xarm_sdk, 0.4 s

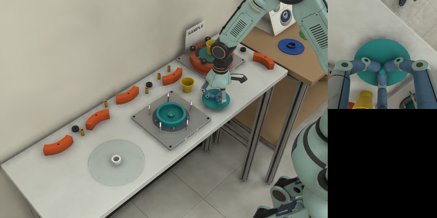R 413 30 861, 0 0 -100, 5 100 0, 10, tips 0 -13 132, 11 6 132, -11 6 132. Base. Camera -85 1023 1932, 42 -55 -72, -79 -61 1
arm.set_servo_cartesian([412.6, 30.5, 861.1, -179.9, 0.0, 177.1])
arm.set_gripper_position(59)
arm.move_thumb(0.0, -12.9, 131.9)
arm.move_index(11.2, 6.3, 132.1)
arm.move_middle(-11.4, 6.1, 131.8)
base.move(0.0, 0.0, 0.0)

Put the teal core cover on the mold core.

arm.set_servo_cartesian([414.7, 36.0, 905.5, -179.9, 0.0, 177.2])
arm.set_gripper_position(0)
arm.move_thumb(0.0, -9.5, 129.8)
arm.move_index(5.7, 2.3, 128.1)
arm.move_middle(-5.4, 3.1, 128.3)
